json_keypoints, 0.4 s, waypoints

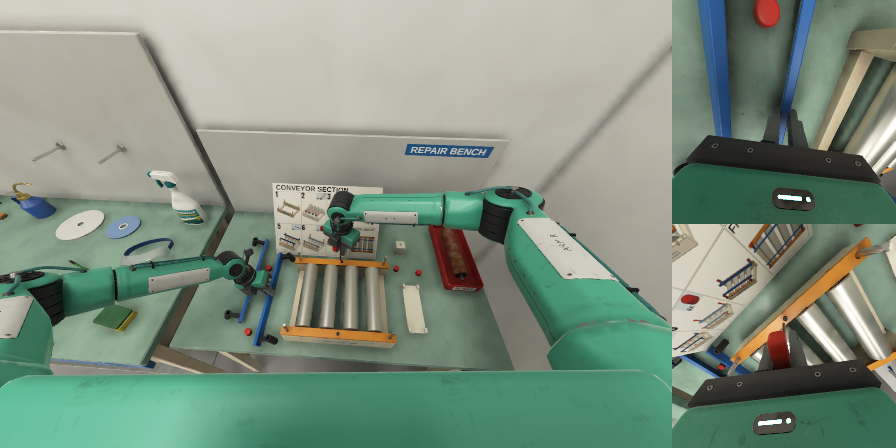R 569 -20 1027, 0 0 -100, -59 -81 0, 15. L 481 243 882, -2 -37 -93, -7 -93 37, 11. Base. Camera 134 1 1674, 65 -1 -76, -1 -100 0
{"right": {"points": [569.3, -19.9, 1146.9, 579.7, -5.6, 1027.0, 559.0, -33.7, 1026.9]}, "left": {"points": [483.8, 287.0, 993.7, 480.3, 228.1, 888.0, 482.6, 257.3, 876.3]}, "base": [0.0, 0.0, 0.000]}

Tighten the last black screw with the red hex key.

{"right": {"points": [568.4, -17.3, 1146.8, 564.9, -7.7, 1026.8, 571.3, -26.6, 1026.8]}, "left": {"points": [483.6, 285.6, 994.0, 480.4, 233.0, 885.7, 482.0, 251.6, 878.5]}}
